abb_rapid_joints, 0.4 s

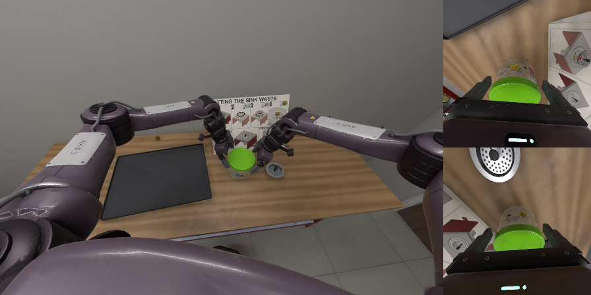R joints 90 23 -111 77 -53 16 58, 555 -43 104, 0 33 -94, -100 1 0, 110. L joints 81 29 -96 76 -64 8 46, 556 75 103, 0 -34 -94, 100 0 0, 110. Torso joints 828. Base. Camera 133 17 684, 62 14 -77, 22 -97 0
T_ROB_R: MoveAbsJ [90.5,23.4,-111.5,77.1,-52.6,15.7,57.8], vmax, fine, tool0;
T_ROB_R: g_MoveTo 110.0;
T_ROB_L: MoveAbsJ [81.0,29.2,-95.8,75.6,-63.6,8.2,46.4], vmax, fine, tool0;
T_ROB_L: g_MoveTo 109.7;
Set_torso [828.3];
Set_base [0.0,0.0,0.0];

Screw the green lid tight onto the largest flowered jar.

T_ROB_R: MoveAbsJ [95.1,28.9,-111.7,85.9,-54.7,9.0,59.3], vmax, fine, tool0;
T_ROB_R: g_MoveTo 107.0;
T_ROB_L: MoveAbsJ [84.1,26.3,-95.4,76.0,-68.6,6.5,50.9], vmax, fine, tool0;
T_ROB_L: g_MoveTo 106.7;
Set_torso [829.9];
